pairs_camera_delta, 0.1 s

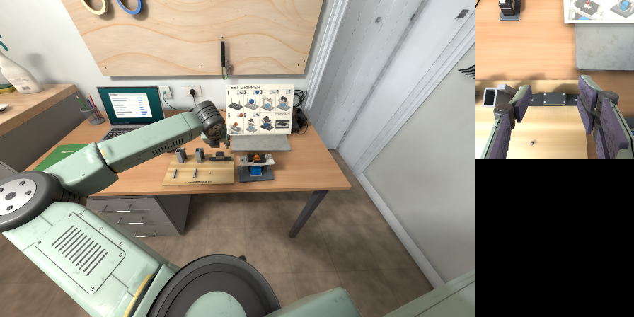R -81 -66 673, -1 18 98, 100 -1 1, 58. Base. Camera 552, 0 -71 -71

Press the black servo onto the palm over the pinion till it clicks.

position x=+1 y=+10 z=+12 rotation rx=+0.0 ry=-0.4 rz=+0.1 | base forward=+0 left=+0 turn_left=+0.0
